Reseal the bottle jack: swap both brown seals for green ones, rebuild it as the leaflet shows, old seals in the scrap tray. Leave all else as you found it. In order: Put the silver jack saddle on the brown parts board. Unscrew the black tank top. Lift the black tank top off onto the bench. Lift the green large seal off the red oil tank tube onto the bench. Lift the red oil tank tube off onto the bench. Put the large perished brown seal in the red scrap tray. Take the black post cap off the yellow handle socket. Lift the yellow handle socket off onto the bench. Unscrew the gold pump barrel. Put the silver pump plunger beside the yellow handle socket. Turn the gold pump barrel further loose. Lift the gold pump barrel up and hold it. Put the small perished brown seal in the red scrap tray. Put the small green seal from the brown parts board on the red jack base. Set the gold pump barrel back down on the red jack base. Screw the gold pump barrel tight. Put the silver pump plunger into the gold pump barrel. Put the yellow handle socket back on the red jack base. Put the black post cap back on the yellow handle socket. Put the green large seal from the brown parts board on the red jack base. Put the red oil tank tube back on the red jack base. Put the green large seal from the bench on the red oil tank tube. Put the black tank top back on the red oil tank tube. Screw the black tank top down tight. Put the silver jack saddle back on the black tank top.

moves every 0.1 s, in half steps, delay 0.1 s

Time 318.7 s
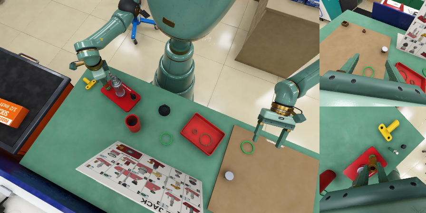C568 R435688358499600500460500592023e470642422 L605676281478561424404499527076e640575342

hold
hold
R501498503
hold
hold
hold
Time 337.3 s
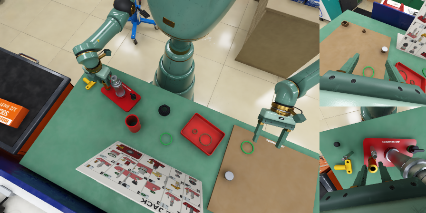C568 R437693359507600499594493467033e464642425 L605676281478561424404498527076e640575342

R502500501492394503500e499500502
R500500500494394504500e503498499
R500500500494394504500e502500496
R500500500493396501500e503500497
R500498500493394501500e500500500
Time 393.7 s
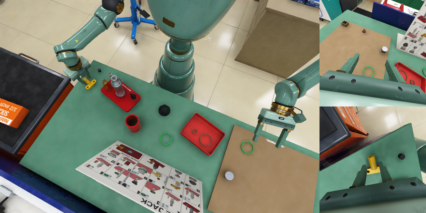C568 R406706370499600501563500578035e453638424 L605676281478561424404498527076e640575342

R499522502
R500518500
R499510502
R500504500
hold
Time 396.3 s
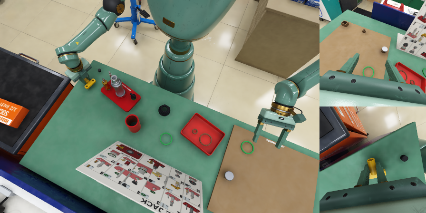C568 R406707370499600501563500578019e454638422 L605676281478561424404499527076e640575342

R515442500
R524446499
R530450500
R531448498
R530450500
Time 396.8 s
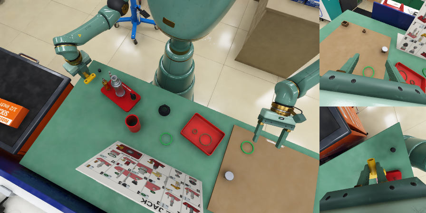C568 R411693370499600501563500578019e458641425 L605676281478561424404499527076e640575342

R530450500
R532450502e492506518
R534454501
R541470495
R550486489
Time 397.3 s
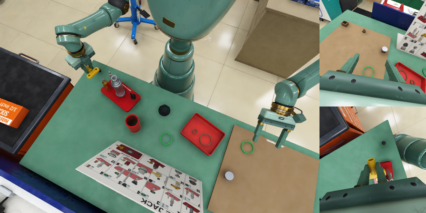C568 R419681370499600501563500578019e458643429 L605676281478561424404499527076e640575342

R556494486
R555496488
R545496491
R535496495e509504504
R518498499
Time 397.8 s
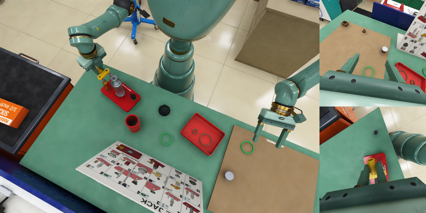C568 R433679367499600501563500578019e463644429 L605676281478561424404498527076e640575342

hold
hold
R500498500
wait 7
R499498502
R498498504
R498500504
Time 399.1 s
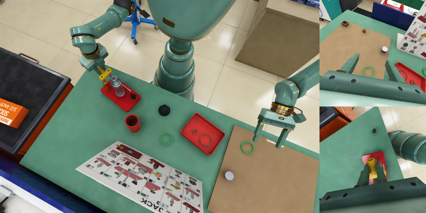C568 R434679367499600501563499578019e463645430 L605676281478561424404498527076e640575342

R499502502
R500504500
R500504500
hold
R499502502
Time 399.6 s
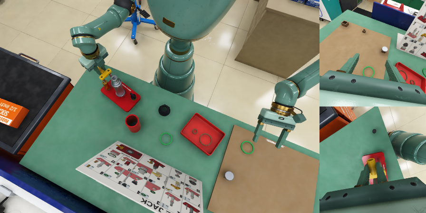C568 R434680367499600501563499578019e464645430 L605676281478561424404498527076e640575342

R499502502
hold
R500500500
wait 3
R500500500
hold
R500504500
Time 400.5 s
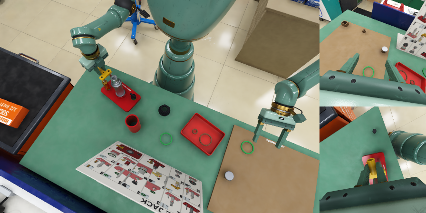C568 R434681367499600501563499578019e464645430 L605676281478561424404498527076e640575342

R500504500
R499504502
R499504502
hold
R500502500
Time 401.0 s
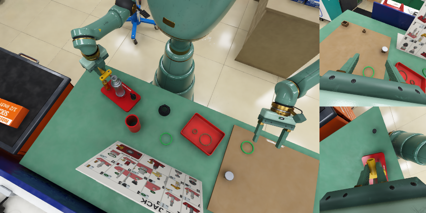C568 R434682367499600501563499578019e465645430 L605676281478561424404498527076e640575342

hold
hold
hold
R500502500
R500506500
R499508502
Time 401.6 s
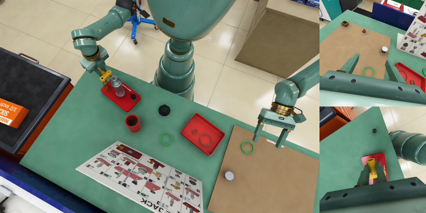C568 R434683367499600501563500578019e466645429 L605676281478561424404498527076e640575342

R499508502
R499508502
R500508500
R498508499
R498506499
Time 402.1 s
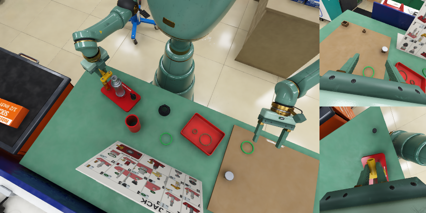C568 R434685367500600501563499578019e467645429 L605676281478561424404498527076e640575342

hold
hold
R498502499501500503514
hold
R500498500500500500500
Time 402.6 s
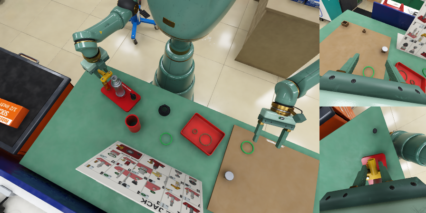C568 R433686367499600501563500578033e467645429 L605676281478561424404498527076e640575342

hold
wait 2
R500500500
hold
R499500502
R492498508
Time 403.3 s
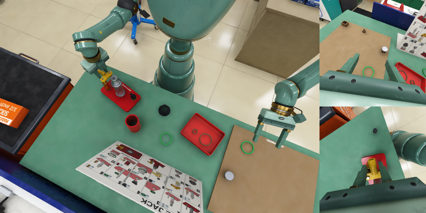C568 R433685367499600501563500578033e467645429 L605676281478561424404498527076e640575342

R482496516
R469494526
R461494531500498500500e470502524
R466502534500488500500
R473510532500478500500
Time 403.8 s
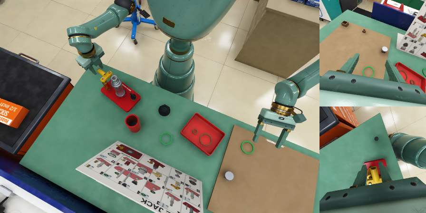C568 R427684373499600501562500579033e464646432 L605676281478561424404498527076e640575342

R479516530500472500500
R479516528500472500500
R479514528500472500500
R481514529500472500500
R487518525500470500500
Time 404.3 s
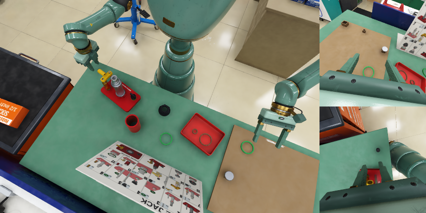C568 R421688380499600501541500591033e460647439 L605676281478561424404498527076e640575342

R495522517500468500500
R499526513500466500500e494504519
R499526513500466500500
R499526513500468500500
R500524511500468500500e510504508
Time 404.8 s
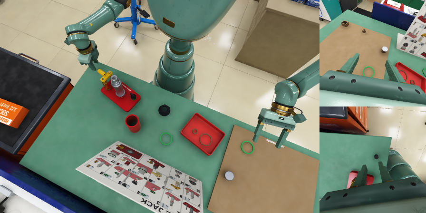C568 R419695384499600501512499599033e458648445 L605676281478561424404499527076e640575342

R500524511500468500500
R502526512500468500500e515504506
R500526511499468502500e518504503
R498524510499468502500e520504500
R499520508500474500500
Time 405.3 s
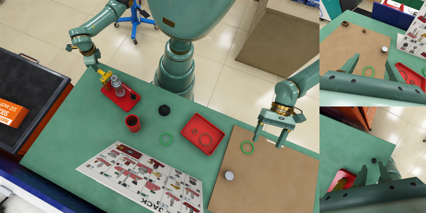C568 R419701386498600500483500598033e461649446 L605676281478561424404498527076e640575342

R501514507500480500500e513504499
R500506504
hold
R500500500500500500500
R500500500
hold
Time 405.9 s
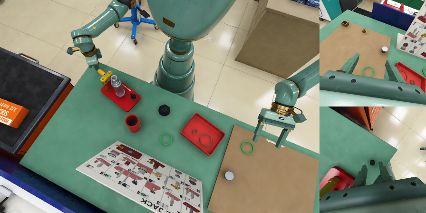C568 R420704387498600500471499596033e463650446 L605676281478561424404498527076e640575342

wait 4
R500504500
R500508500
R500514500
R500520500
R500522500
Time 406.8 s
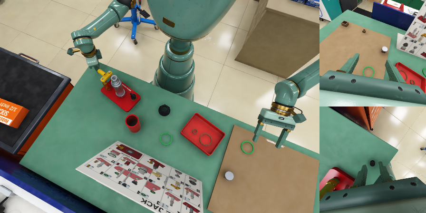C568 R419706387499600500471499596033e464650446 L605676281478561424404498527076e640575342

R499522502
R497516501
R500512500
hold
hold
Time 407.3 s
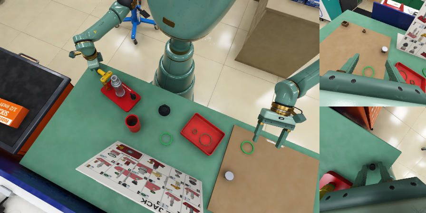C568 R419711387499600500471499596033e465650444 L605676281478561424404498527076e640575342

hold
R499500502500500500467
hold
R500500500
hold
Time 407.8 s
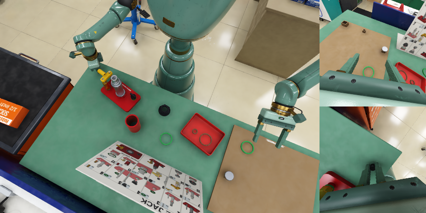C568 R419711387498600500471499596014e465650444 L605676281478561424404499527076e640575342

hold
hold
R502488501
R503474499
R503460499
R503450497
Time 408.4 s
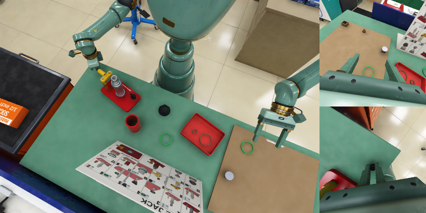C568 R420708387498600500471500596014e465650445 L605676281478561424404498527076e640575342

R504444495
R505444493
R506444496
R508444497e469494513
R515448489
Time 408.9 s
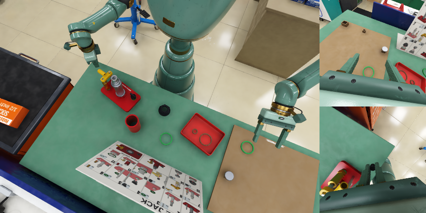C568 R421693386498600500471500596014e461649447 L605676281478561424404498527076e640575342

R524454480
R526456474
R528456475
R525454476
R525458476
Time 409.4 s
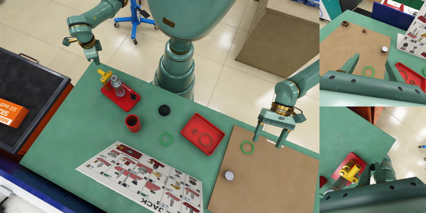C568 R427681380498600500471499596014e455647446 L605676281478561424404498527076e640575342

R534472466
R541488459
R547496455
R545496456
R539498464
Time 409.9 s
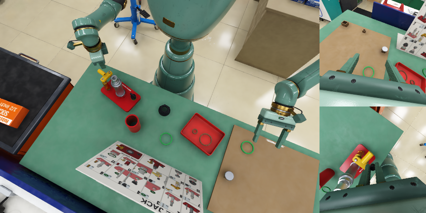C568 R437676370498600501471499596014e454645438 L605676281478561424404498527076e640575342

R528500475
R514500486498500499500
Re498498499
hold
hold
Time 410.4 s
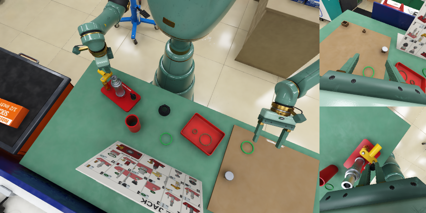C568 R442676366499600500471500596014e457644433 L605676281478561424404498527076e640575342

hold
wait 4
R502502501
R502504501
R499508502
R499510502
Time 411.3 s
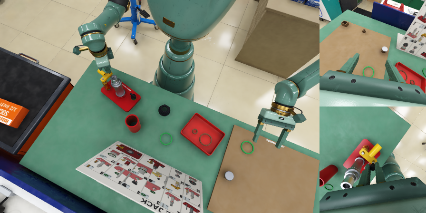C568 R442677366499600500471500596014e458644433 L605676281478561424404498527076e640575342

R499512502
R498512504
R498510504
R499506502
hold
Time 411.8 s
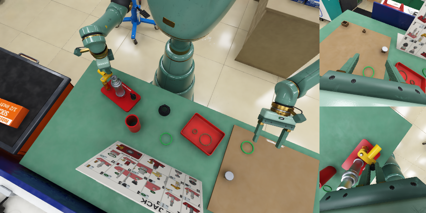C568 R442680366499600500471500596014e460645434 L605676281478561424404498527076e640575342

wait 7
R499500502
R499502502
R499504502
R502504501
R502504501
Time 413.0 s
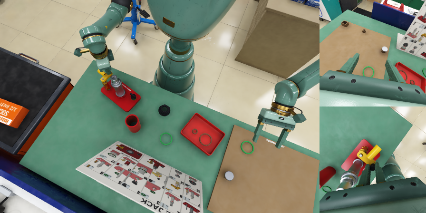C568 R442680367499600500471500596014e461646434 L605676281478561424404498527076e640575342

R500506500
R499508502
R499508502
hold
R499502502
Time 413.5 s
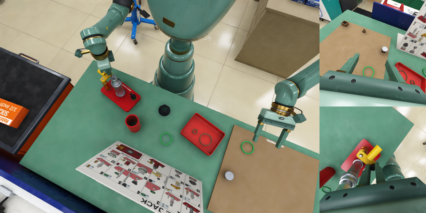C568 R442682366499600500471500596014e462646434 L605676281478561424404498527076e640575342

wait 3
R499500502
R500502500
R500504500
R500506500
R500508500
